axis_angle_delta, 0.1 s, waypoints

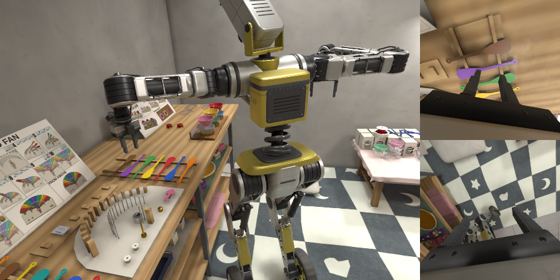R 265 -420 166, 0 0 -100, -60 -80 0, 95. L 202 546 92, 1 -1 -100, 56 -83 1, 40. Base. Camera -824 396 552, 89 -17 -43, -23 -97 -9

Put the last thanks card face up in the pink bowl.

right position: 0.1 0.1 0.0
left position: -1.8 2.0 0.2; rotation: 0.18 0.13 0.98 3.2
base: 0.0 0.0 0.0
